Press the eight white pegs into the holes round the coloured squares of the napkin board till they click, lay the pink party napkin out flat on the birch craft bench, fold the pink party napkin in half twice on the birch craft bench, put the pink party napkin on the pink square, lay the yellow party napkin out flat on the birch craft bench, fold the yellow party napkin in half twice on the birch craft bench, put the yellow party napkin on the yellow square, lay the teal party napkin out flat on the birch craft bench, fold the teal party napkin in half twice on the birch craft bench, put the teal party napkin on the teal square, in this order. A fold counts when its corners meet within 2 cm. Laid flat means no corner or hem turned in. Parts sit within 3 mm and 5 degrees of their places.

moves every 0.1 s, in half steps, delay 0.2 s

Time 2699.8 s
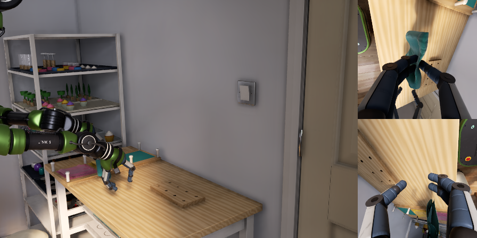C512 R444625560515592537410528467044t500469646i512530647m488530647e356551482 L417608594538588528569453555000t500509647i512494648m488493648e301555592

L510466510
L506474509
L503484507
hold
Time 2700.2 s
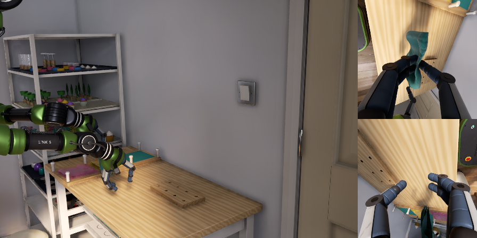C512 R444625560515592537410528467044t500469646i512530647m488530647e356551482 L419602596538588528568453557000t500509647i512494648m488493648e302555591

hold
hold
hold
hold
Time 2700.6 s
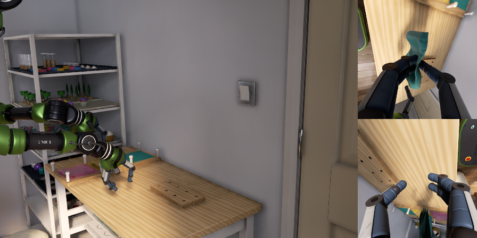C512 R444625560515592537410528467044t500469646i512530647m488530647e356551482 L419600597538588528568453557000t500509647i512494648m488493648e302555591

hold
hold
hold
hold
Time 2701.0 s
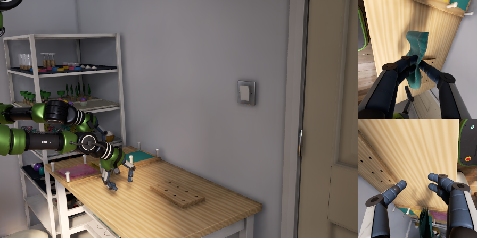C512 R444625560515592537410528467044t500469646i512530647m488530647e356551482 L419600597538588528568453557000t500509647i512494648m488493648e302555591

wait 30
B502504500
B506515500
B511529500
L496500509 B516540499
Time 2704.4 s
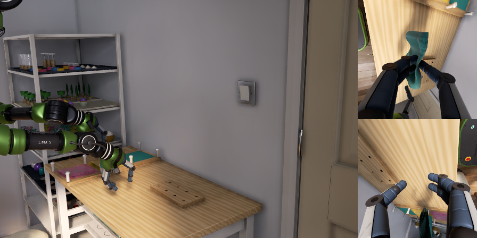C512 R444625560515592537410528467044t500469646i512530647m488530647e356551482 L419600597538588528568453557000t500509647i512494648m488493648e302555592

B520547499
B520548500
B517542500
B512530500
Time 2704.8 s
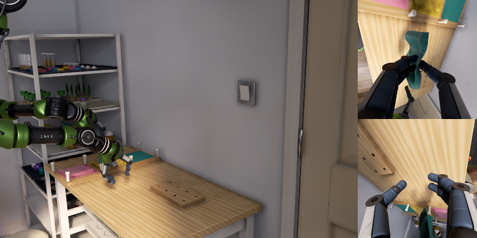C512 R438624580515592537410528467044t500469646i512530647m488530647e352551499 L413600617538588528568453557000t500509647i512494648m488493648e297555609

B506515500
hold
hold
hold
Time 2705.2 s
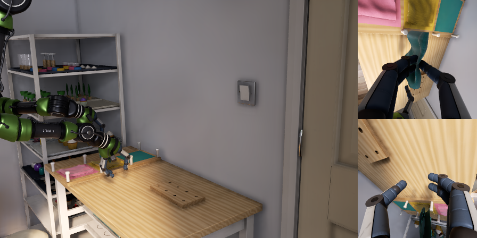C512 R435625593516592536410528467044t500469646i512530647m488530647e347551514 L410601630538588527568453557000t500509647i512494648m488493648e294555623

hold
hold
hold
hold
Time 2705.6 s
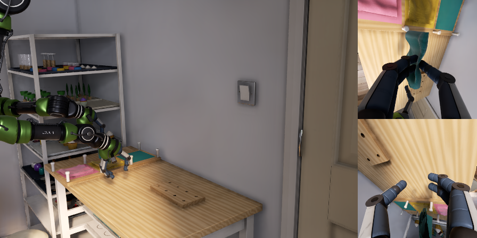C512 R436625590515592537410528467044t500469646i512530647m488530647e348551513 L411600627538588528568453556000t500509647i512494648m488493648e294555623

hold
hold
hold
hold
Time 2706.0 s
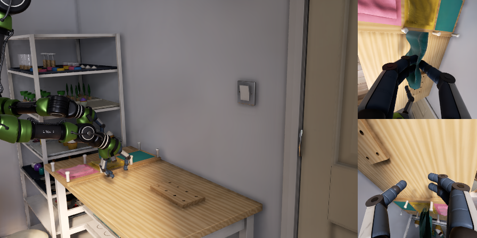C512 R436625591515592536410528467044t500469646i512530647m488530647e348551513 L411600628538588528568453557000t500509647i512494648m488493648e294555623

hold
hold
hold
hold
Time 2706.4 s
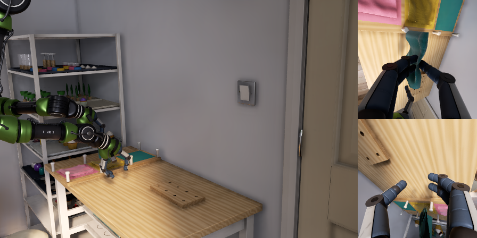C512 R436625591515592537410528467044t500469646i512530647m488530647e348551513 L411600628538588528568453557000t500509647i512494648m488493648e294555623

hold
hold
R502498509t500496500i500504500m500504500 L500500512
R509498518502502500500t500488500i500513500m500512500 L503500527
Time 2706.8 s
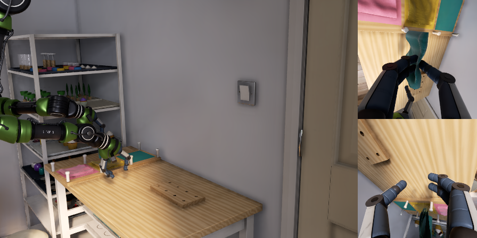C512 R436625591515592537410528467044t500469646i512530647m488530647e348551513 L411600628538588528568453557000t500509647i512494648m488493648e294555623

R515496529t500480500i500520500m500520500 L508498542500498500500
R519498538504504503500t500476500i500524500m500524500 L512498551
R520496543 L513498558498496498500
R522498545504504503500 L513498560
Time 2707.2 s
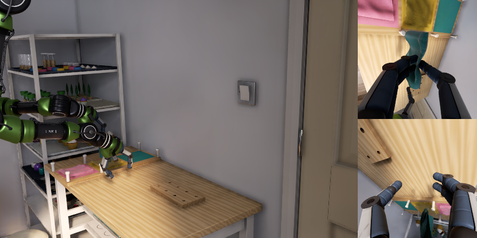C512 R437624594515592537410528468072t500455646i512544647m488544647e350551514 L412600633538588528568453557000t500509647i512494648m488493648e294555622

R522498543504504503500 L514498562
R524496545505504503500 L516498564500498498500
R524496545i500501500m500501500 L514498564500496498500
R524496545504502503500 L512498562
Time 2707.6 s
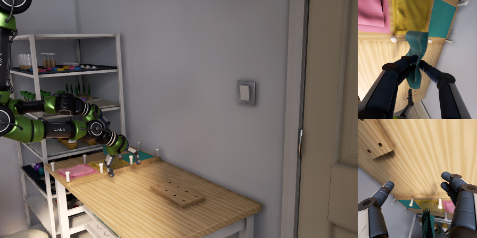C512 R441624602515591539408527471099t500441646i512557647m488557647e356553518 L414600643538588528566453558000t500509647i512494648m488493648e295555621

R524496543504502503500 L510498561500496500500
R524496543504504503500 L512498562
R524498542504504503500 L514498564498496500500
R524496543504504503500 L516496562
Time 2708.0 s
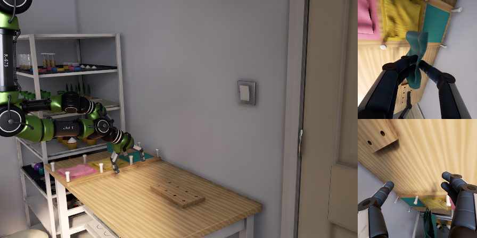C512 R445624609513590540407526472099t500441646i512558647m488558647e362555523 L417600654538588528565453560000t500509647i512494648m488493648e298555620

R524498543504504503500 L516498562
R522498545504504503500 L519498561500498498500
R522498545505504503500 L521498559
R521498547505504503500 L525498558
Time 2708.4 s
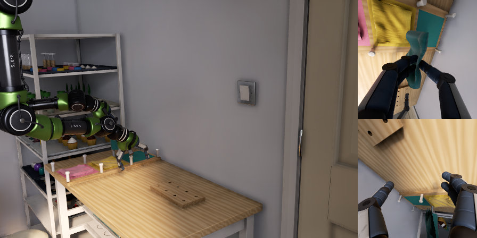C512 R450624617513590542406525475099t500441646i512558647m488558647e367555528 L420600664537589528564454561000t500509647i512494648m488493648e302555620

R519498547505504503500 L527498558
R519498547505504503500 L530500557
R517500546505506503500 L530498557
R515500546505506503500 L530498557
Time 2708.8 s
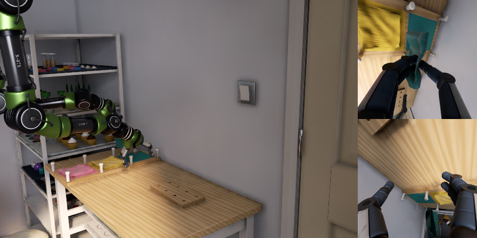C512 R453624625512589544405524478099t500441646i512558647m488558647e373555534 L424600675538588528564453562000t500509647i512494648m488493648e309555621

R515502548504506503500 L530498555
R515502548505506503500 L530498555
R513502547505506503500 L530498555
R513502547505506503500 L530502555
